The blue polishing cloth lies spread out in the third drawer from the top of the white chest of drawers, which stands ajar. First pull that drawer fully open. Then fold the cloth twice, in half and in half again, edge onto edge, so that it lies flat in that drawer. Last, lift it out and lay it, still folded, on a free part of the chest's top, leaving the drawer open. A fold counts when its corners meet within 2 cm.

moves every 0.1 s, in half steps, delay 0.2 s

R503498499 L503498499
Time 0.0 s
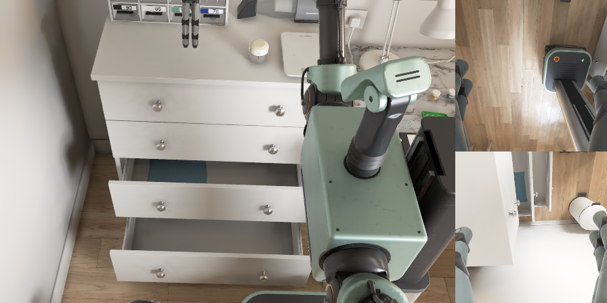C550 R490696512500600500498500400126t500425646i512574647m488574647e569647507 L483719301500600500502500600126t500575645i512426647m488426647e558637286

hold
R500502500499500502500
R496506499497498503500
R492512499494496504500
R489518501494494506500
R485522501493492508500
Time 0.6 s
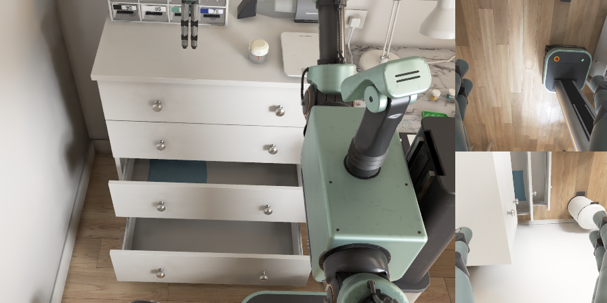C550 R488697512498600498500498400126t500425646i512574647m488574647e568648508 L483719301500600500502500600126t500575645i512426647m488426647e558637286

R479526499490490509500
R476532496490490511500
R472538495487490514500
R470540494486488516500
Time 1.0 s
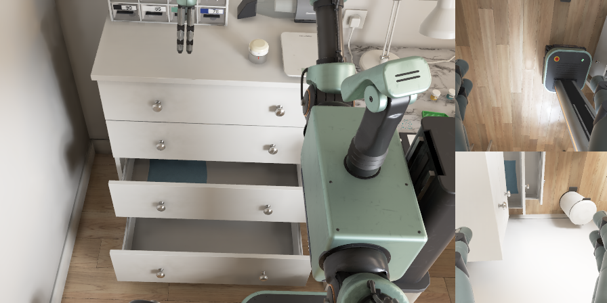C550 R483703511492599491507491401126t500425646i512574647m488574647e568653512 L483719301500600500502500600126t500575645i512426647m488426647e558637286

R468542494485488518500
R463546490483488520500
R462548487482488521500
R459550484481488525500
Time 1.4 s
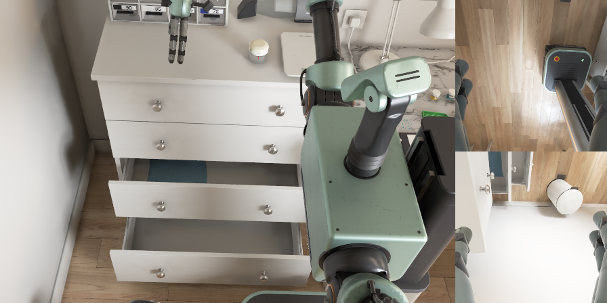C550 R477712510482596480516482403126t500425646i512574647m488574647e567659517 L483719301500600500502500600126t500575645i512426647m488426647e558637286

R458552480480490527500
R457550477480490529500
R455550476479492531500
R454550474481494532500
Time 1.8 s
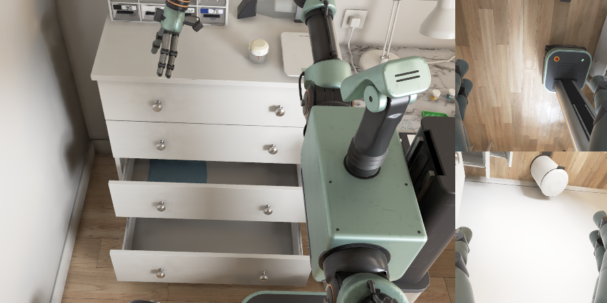C550 R466725505466586462530471409126t500425646i512574647m488574647e565676525 L483719301500600500502500600126t500575645i512426647m488426647e558637286

R455548472480496533500
R455544470480498535500
R455542470479500537500
R459540471480504535500
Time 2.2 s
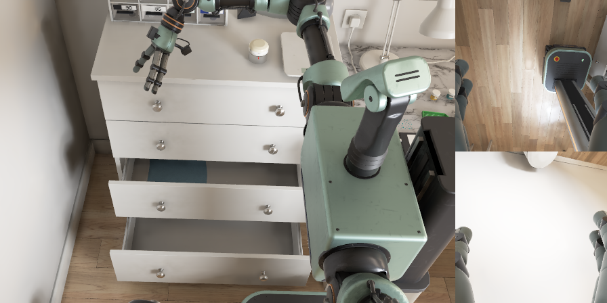C550 R456734500451571450540467414126t500425646i512574647m488574647e565689528 L483719301500600500502500600126t500575645i512426647m488426647e558637286

R459540471480508535500
R463534473481510536500
R465532473482514534500
R468532476483518532500
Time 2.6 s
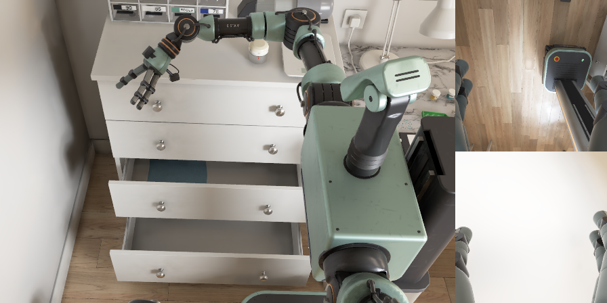C550 R446742494433547443546465418126t500425646i512574647m488574647e565711529 L483719301500600500502500600126t500575645i512426647m488426647e558637286

R470530482485520533500
R475528485485524531500
R481528487484528528500
R484530490485530525500
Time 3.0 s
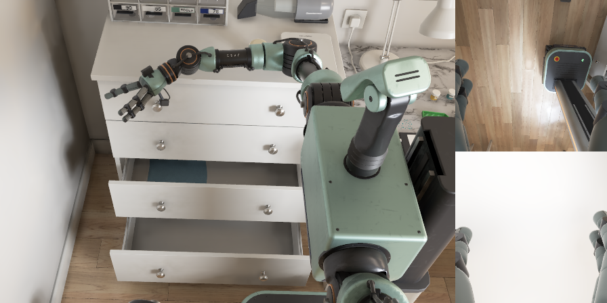C550 R437750489415518450542466416126t500425646i512574647m488574647e567736522 L483719301500600500502500600126t500575645i512426647m488426647e558637286

R487532494487532521500
R493532496488534517500
R498534499489534515500
R502536501488534511500
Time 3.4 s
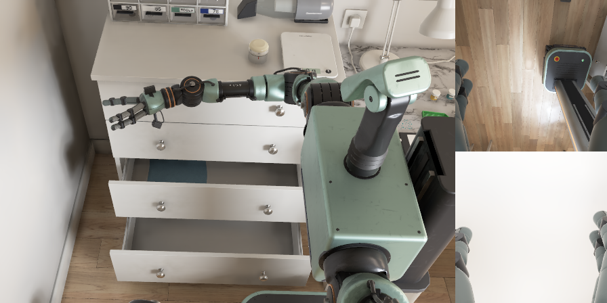C550 R434756488404500471527463411126t500425646i512574647m488574647e569755511 L483719301500600500502500600126t500575645i512426647m488426647e558637286

R506538502489536507500
R508534509490538505500
R508534513490542503500
R510534514494540500500
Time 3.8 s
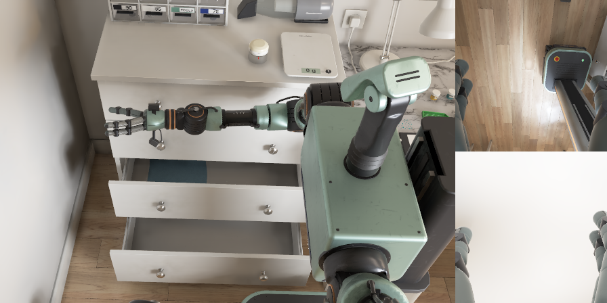C550 R434764490400492498505456410126t500425646i512574647m488574647e572769496 L483719301500600500502500600126t500575645i512426647m488426647e558637286

R512536515495540496500
R516536516494540494500
R518536510494538492500
R521534507493536489500
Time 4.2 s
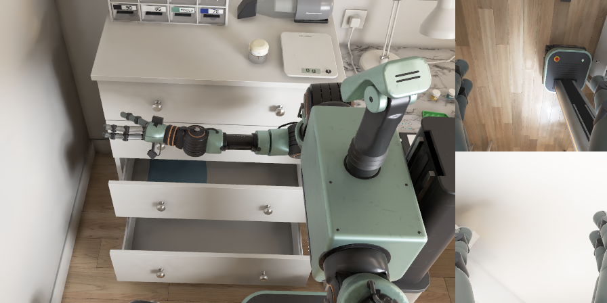C550 R437773494404495528477452415126t500425646i512574647m488574647e572777481 L483719301500600500502500600126t500575645i512426647m488426647e558637286

R522534503494532487500
R524534498494528487500
R523532495494526487500
R523528493492524487500
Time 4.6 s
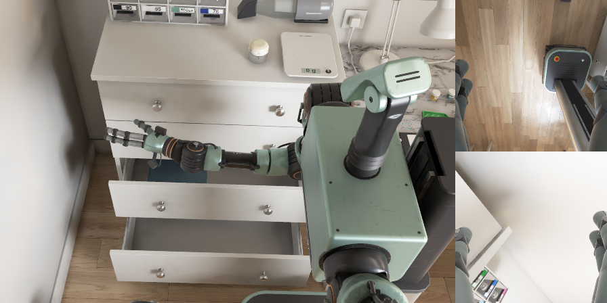C550 R441780495413504548456452424126t500425646i512574647m488574647e571781470 L483719301500600500502500600126t500575645i512426647m488426647e558637286

R522528491492522487500
R520524490494518487500
R520522490496514488500
R518518489495512490500
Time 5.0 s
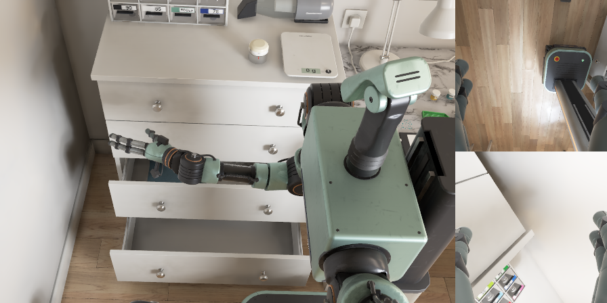C550 R445787493423515562439453436126t500425646i512574647m488574647e570783458 L483719301500600500502500600126t500575645i512426647m488426647e558637286

R516514491494510492500
R511510493496508494500
R508506496497506495500
R505502497
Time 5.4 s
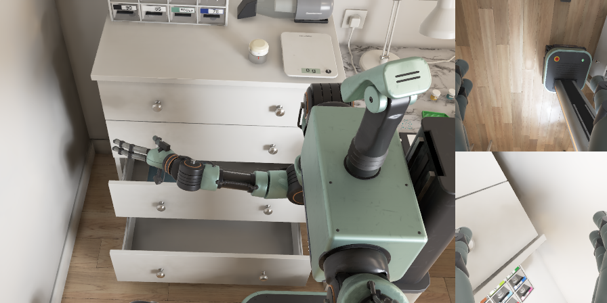C550 R449791491430523568430456443126t500425646i512574647m488574647e569784451 L483719301500600500502500600126t500575645i512426647m488426647e558637286

hold
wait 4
R503498503
hold
hold
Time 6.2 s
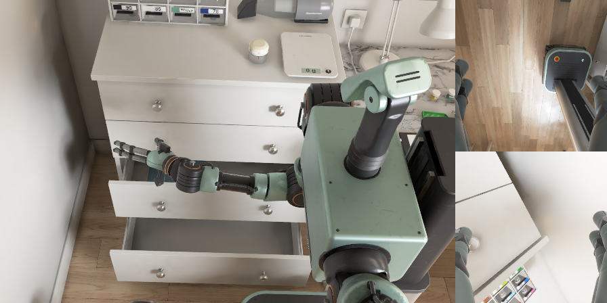C550 R450792491432524569429457444126t500425646i512574647m488574647e569784450 L483719301500600500502500600126t500575645i512426647m488426647e558637286

hold
R502502501497504497500
R504506499492508491500
R504512499487510487500
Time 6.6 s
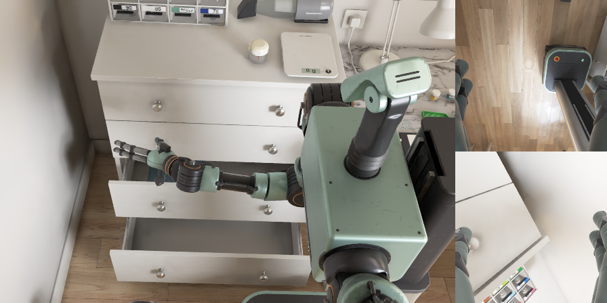C550 R450792491433525569428457445126t500425646i512574647m488574647e569784450 L483719301500600500502500600126t500575645i512426647m488426647e558637286

R506516500483512482500
R508518503482516479500
R508520503480518478500
R506520500478518478500
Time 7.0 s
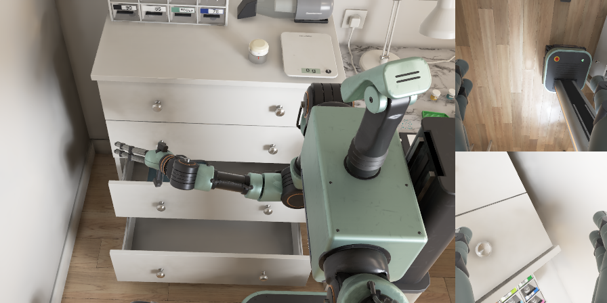C550 R451795491441539571420461455126t500425646i512574647m488574647e565783448 L483719301500600500502500600126t500575645i512426647m488426647e558637286

R506520500479516476500
R506520502481516476500
R508520503481518476500
R508520503480518478500
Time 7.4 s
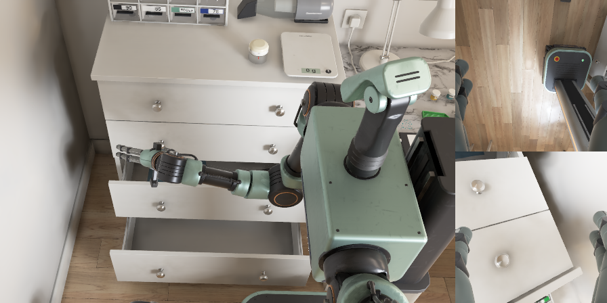C550 R453800491459558570409470471126t500425646i512574647m488574647e556782449 L483719301500600500502500600126t500575645i512426647m488426647e558637286

R506520502480518478500
R506520502478516478500
R506520502478516478500
R508520503482516479500
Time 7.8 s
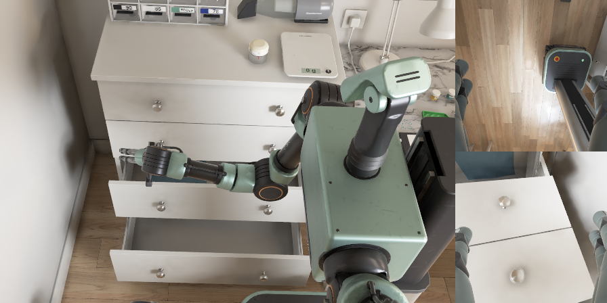C550 R454806491481575563402485489126t500425646i512574647m488574647e543779453 L483719301500600500502500600126t500575645i512426647m488426647e558637286

R505516504483514482500
R506512502486510485500
R504506501491508490500
hold
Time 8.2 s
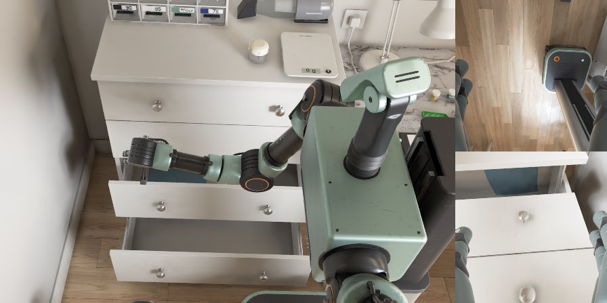C550 R456810491498584555400498500126t500425646i512574647m488574647e535775457 L483719301500600500502500600126t500575645i512426647m488426647e558637286

hold
hold
R502504501 L502504501
R502512501e498512499 L502512501e497512501
R502520501e497522501 L502520501e499522502
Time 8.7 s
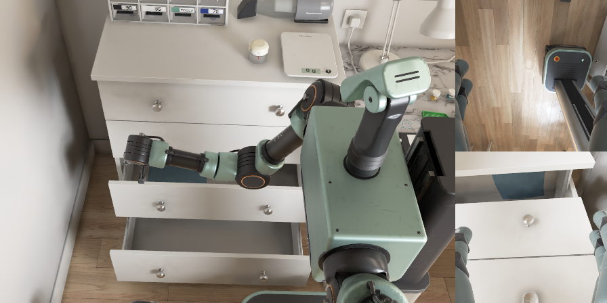C550 R456811491501585553400500502126t500425646i512574647m488574647e534774457 L483720301500600500502500600126t500575645i512426647m488426647e558637286

R502526501e496530501 L504526501e499530504
R502534501e497536501 L504532501e499536502
R502544501e498540499 L504542501e496542501
R502550501e498540499 L502550501e492544497
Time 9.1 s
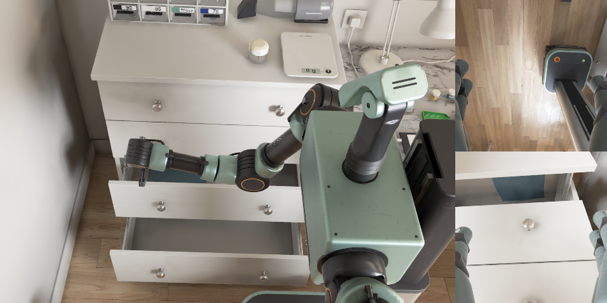C550 R456816491501585553400500502126t500425646i512574647m488574647e534781457 L483725301500600500502500600126t500575645i512426647m488426647e558644286

R502548501e498540499 L502548501e494544498
R502540501e498540499 L502540501e497540501
R502536501500500500500e498538499 L502536501e497540503
R502538501e496538499 L502538501e497540501
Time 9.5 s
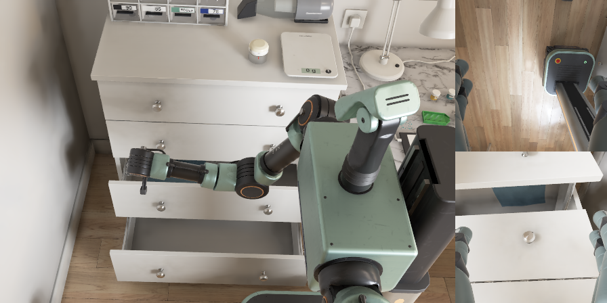C550 R456826491501585553400500502126t500425646i512574647m488574647e534788457 L483735301500600500502500600126t500575645i512426647m488426647e557651285

R502540501e498540499 L502540501e497540501
R500538500e498540499 L502538501e497540501
R500540500e498540499 L502538501e497540501
R502538501e498540499 L502538501e497540501
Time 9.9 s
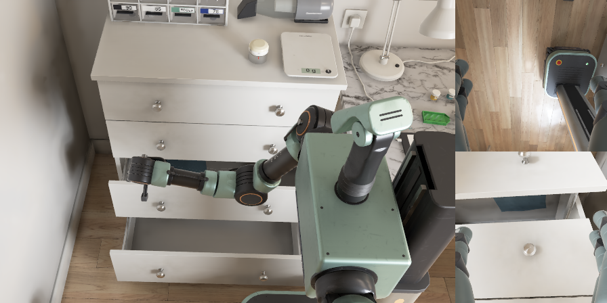C550 R456836491501585553400500502126t500425646i512574647m488574647e534798457 L483744301500600500502500600126t500575645i512426647m488426647e557662285

R502536501e497540501 L504538501e497540503
R502538501e497540501 L504540501e497540501
R502540501e498540499 L502538501e497540501
R502538501e498540499 L502536501e497540503
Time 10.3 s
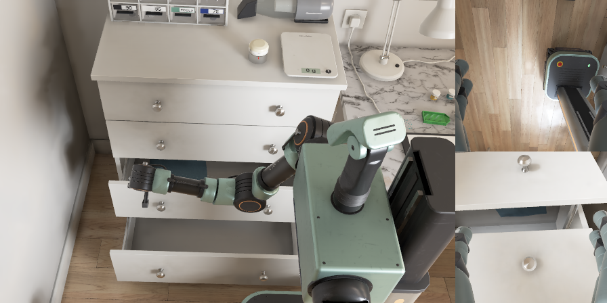C550 R456843491501585553400500502126t500425646i512574647m488574647e534805457 L483752301500600500502500600126t500575645i512426647m488426647e557668285

R502540501e498540499 L502538501e497540501
R500538500e498540499 L502538501e497540501
R502540501e498540499 L502540501e497542501
R502540501e498540499 L502540501e497542501
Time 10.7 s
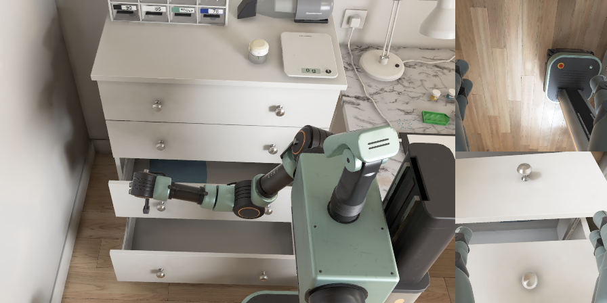C550 R456852491501585553400500502126t500425646i512574647m488574647e534814457 L483761301500600500502500600126t500575645i512426647m488426647e557677285

R502540501e498540499 L502540501e497542501
R500540500e498540499 L502540501e497540501
R500536500e498538499 L502536501e497538501
R502536501e498540499 L502536501e499538502
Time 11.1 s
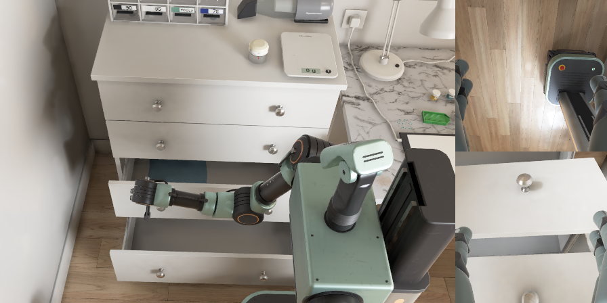C550 R456863491501585553400500502126t500425646i512574647m488574647e534825457 L483771301500600500502500600126t500575645i512426647m488426647e557689285

R502538501e500540500 L502538501e497540501
R502540501e500540500 L502540501e497540501
R502538501e498540499 L502538501e497540501
R500536500e497540501 L502536501e499540502
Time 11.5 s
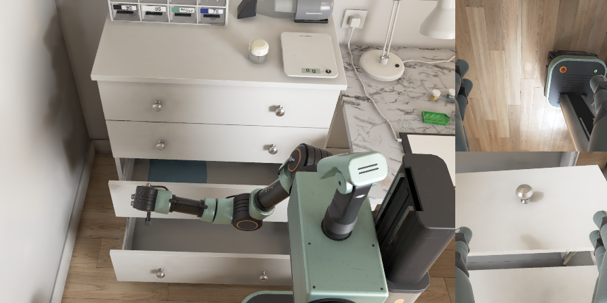C550 R456870491501585553400500502126t500425646i512574647m488574647e534832457 L483779301500600500502500600126t500575645i512426647m488426647e557695285

R500532500e497540501 L504530501e501538504
R502526501e497536501 L504524501e502534507
R502516501e497526501 L502516501e501524504
R502508501 L502508501
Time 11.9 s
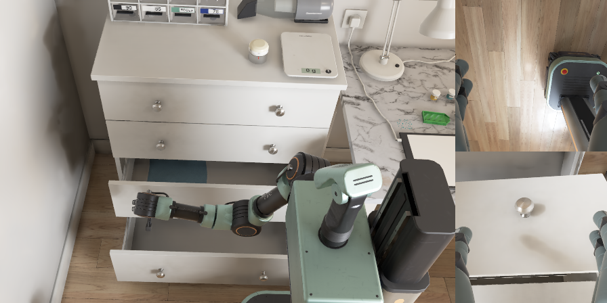C550 R456878491501585553400500502126t500425646i512574647m488574647e534841457 L483787301500600500502500600126t500575645i512426647m488426647e558704286

hold
hold
hold
R501500503498500499500t500501500i500499500m500499500
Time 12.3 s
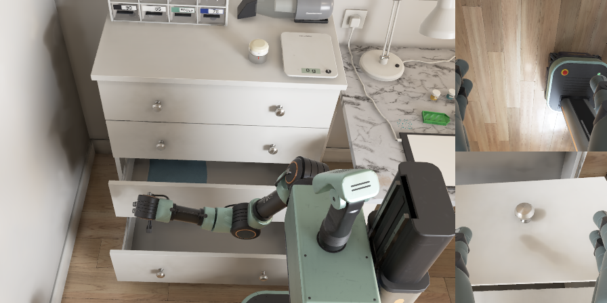C550 R456881491501585553400500502126t500425646i512574647m488574647e534844457 L483789301500600500502500600126t500575645i512426647m488426647e558707286

R503506510494500500500t500509500i500491500m500491500
R506514519485500501500t500512500i500488500m500488500
R511522529477500501500t500511500i500489500m500489500
R513528536470500500500t500508499i500490499m500490499
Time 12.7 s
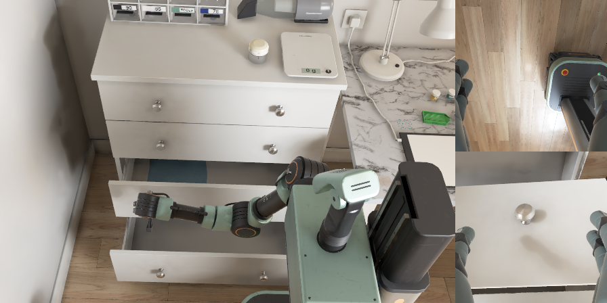C550 R457882493501587549400500502115t500433646i512565647m488565647e534844461 L483789301500600500502500600126t500575645i512426647m488426647e558707286

R511530535470500500500t500506500i500489500m500489500
R509526530472500501500t500506500i500489500m500489500
R506520521482500502500t500506500i500488500m500488500
R506520515491500501500t500507500i500489500m500489500
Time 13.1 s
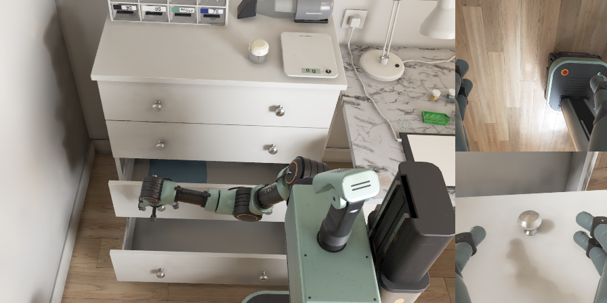C550 R459888499501595532400501502095t500442646i512554647m488554647e536842472 L483789301500600500502500600126t500575645i512426647m488426647e558707286

R502522511t500508500i500489500m500489500
R501522509t500509500i500488500m500488500
R500520506t500509500i500489500m500489500
R503520505t500509500i500495500m500495500
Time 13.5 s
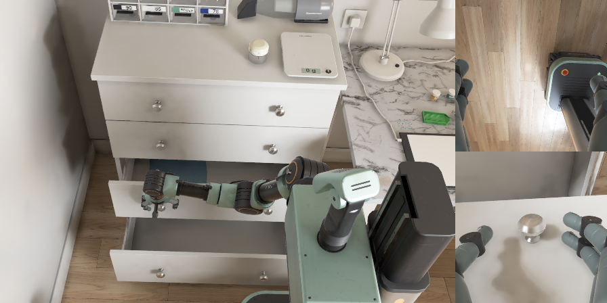C550 R459894502501597526400500502070t500452646i512539647m488539647e538841477 L483789301500600500502500600126t500575645i512426647m488426647e558707286

R501512503t500509500i500496500m500496500
R502504501t500511500
Rt500506499i500492499m500492499
Rt500502500i500496500m500496500
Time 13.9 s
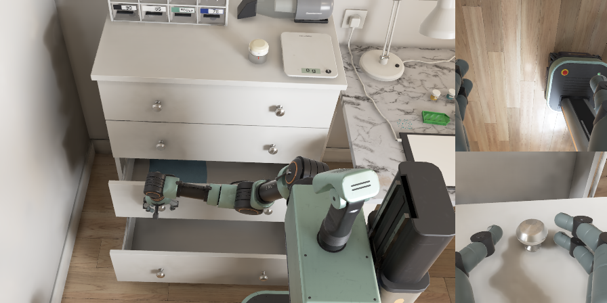C550 R459897503501597526400500502052t500463646i512532647m488532647e538841477 L483789301500600500502500600126t500575645i512426647m488426647e558707286

Rt500505500i500495500m500495500
Ri500495500m500495500
Rt500505500i500495500m500495500
Rt500505500i500495500m500495500
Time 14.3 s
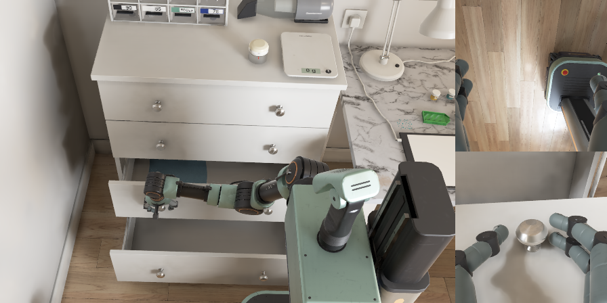C550 R459897503501597526400500502042t500468646i512527647m488527647e538841477 L483789301500600500502500600126t500575645i512426647m488426647e558707286

Rt500505500i500495500m500495500
Rt500505500i500499500m500495500
Rt500505500i500501500m500495500
Rt500506500m500495500
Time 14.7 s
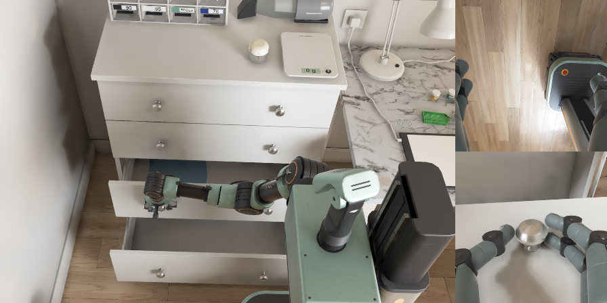C550 R459897503501597526400500502030t500475646i512523647m488520647e538841477 L483789301500600500502500600126t500575645i512426647m488426647e558707286

Rt500500499m500495500
Rm500494500
Rm500494500
R500498500m500494499
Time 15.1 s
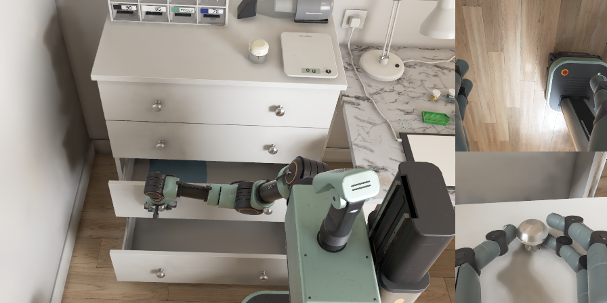C550 R459897503501597526400500502028t500475645i512524647m488516647e538841477 L483789301500600500502500600126t500575645i512426647m488426647e558707286

Rt500499500m500493499
Rt500505499i500495499m500494498
Rt500517495i500486496m500487494
Rt500526489i500479492m500480490
Rt500520492i500485494m500484492
